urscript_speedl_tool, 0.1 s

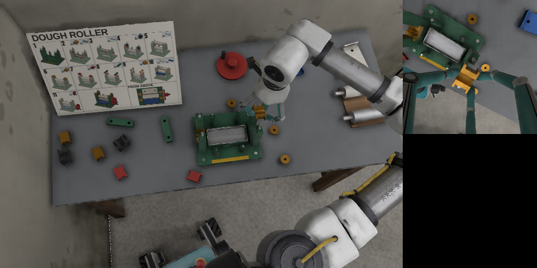R 170 981 391, 1 100 1, 99 -1 14, 26, tips 0 -27 201, 12 10 200, -13 10 200. Base. Camera 1179, 0 95 31, 100 0 0

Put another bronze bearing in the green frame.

speedl(in_tool([-0.010, -0.010, 0.064, 0.00, 0.00, 0.00]), a=5)
rq_move(238)
set_thumb([0.000, 0.000, 0.000])
set_index([0.000, 0.000, 0.000])
set_middle([0.000, 0.000, 0.000])
set_base([0.000, 0.000, 0.00])
